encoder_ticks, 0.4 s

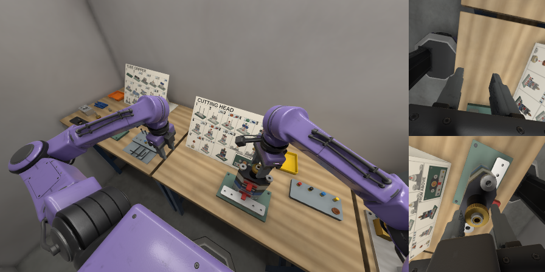R joints 85 20 109 104 -39 -137 -168, 421 -7 229, 0 0 -100, -84 -55 0, 44. L joints 151 98 42 137 -37 -131 1, 335 335 200, 0 0 -100, 100 0 0, 42. Torso joints 787. Base. Camera 120 39 652, 59 33 -73, 49 -87 0
3013,2279,3287,3230,1609,484,133,44,3768,3159,2531,3611,1628,557,2063,42,787,0,0,2048

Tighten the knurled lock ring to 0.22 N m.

3014,2276,3285,3228,1608,486,135,25,3768,3160,2532,3611,1628,556,2063,42,787,0,0,2048
